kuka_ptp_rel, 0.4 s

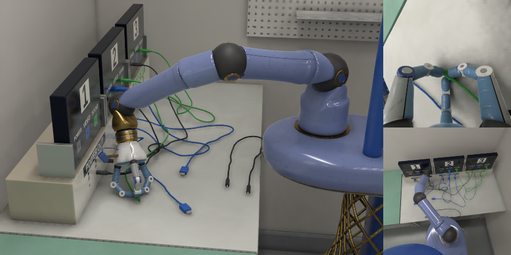R joints -39 72 -46 70 78 81 43, 561 271 804, -22 49 -85, 36 -77 -53, 12, tips 0 -17 131, 11 4 131, -13 4 132. Torso joints 524. Base. Camera 265 1606 1645, 10 -90 -42, -99 -11 1

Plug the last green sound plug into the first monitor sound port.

PTP_REL {A1 -0.19, A2 -1.46, A3 -0.31, A4 0.58, A5 -0.80, A6 0.62, A7 0.40}
GRIP(0.0)
SET_index({index_x -0.2, index_y -1.2, index_z 0.0})
SET_middle({middle_x 1.0, middle_y -1.0, middle_z -1.3})
